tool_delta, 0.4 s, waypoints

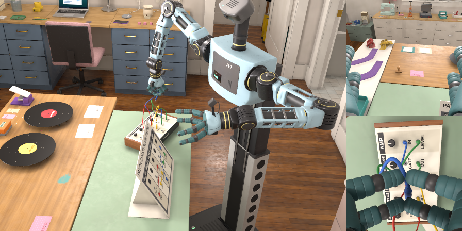R -63 1137 1977, 8 99 14, 86 0 -50, 0, tips 19 -7 111, 19 9 110, -19 6 110, -19 -6 110. L 44 744 1084, -99 15 -5, -5 0 100, 112, tips 19 66 131, 19 -66 131, -19 -66 131, -19 66 131. Base. Camera 1374, 1 54 84, 100 -2 0

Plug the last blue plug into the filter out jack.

R500546510512513445500t500505497i500492495m500495497r500505497 L500500499500500500500 B500500500
